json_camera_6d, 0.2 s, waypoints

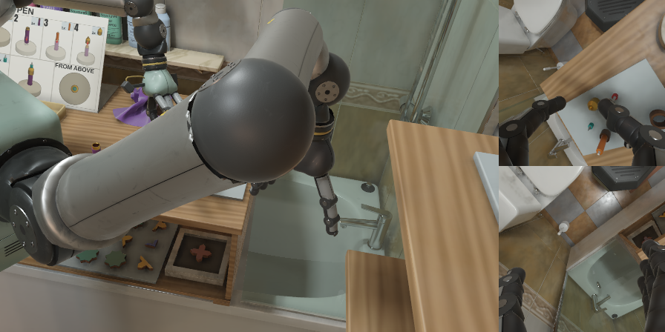R 79 63 815, -10 79 61, -74 -47 49, 126, tips 0 -75 145, 23 74 147, 0 74 147, -23 74 147. L -211 -91 1193, 10 96 25, -64 -13 75, 35, tips 0 27 145, 23 -103 129, 0 -26 146, -23 -103 129. Base. Camera 863, 10 -79 -61
{"right": {"position": [0.079, 0.063, 0.815], "rotation": [-0.667, 0.399, -0.629, -0.738, -0.467, 0.487], "gripper": 0.126, "thumb": [0.000, -0.075, 0.145], "index": [0.023, 0.074, 0.147], "middle": [0.000, 0.074, 0.147], "ring": [-0.023, 0.074, 0.147]}, "left": {"position": [-0.211, -0.091, 1.193], "rotation": [-0.758, 0.237, -0.608, -0.645, -0.131, 0.753], "gripper": 0.035, "thumb": [0.000, 0.027, 0.145], "index": [0.023, -0.103, 0.129], "middle": [0.000, -0.026, 0.146], "ring": [-0.023, -0.103, 0.129]}, "base": [0.000, 0.000, 0.000]}

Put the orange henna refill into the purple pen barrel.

{"right": {"position": [0.079, 0.063, 0.815], "rotation": [-0.667, 0.399, -0.629, -0.738, -0.467, 0.487], "gripper": 0.126, "thumb": [0.000, -0.075, 0.145], "index": [0.023, 0.074, 0.147], "middle": [0.000, 0.074, 0.147], "ring": [-0.023, 0.074, 0.147]}, "left": {"position": [-0.212, -0.103, 1.200], "rotation": [-0.771, 0.243, -0.589, -0.636, -0.242, 0.733], "gripper": 0.036, "thumb": [0.000, 0.027, 0.145], "index": [0.023, -0.102, 0.129], "middle": [0.000, -0.026, 0.146], "ring": [-0.023, -0.103, 0.129]}, "base": [0.000, 0.000, 0.000]}
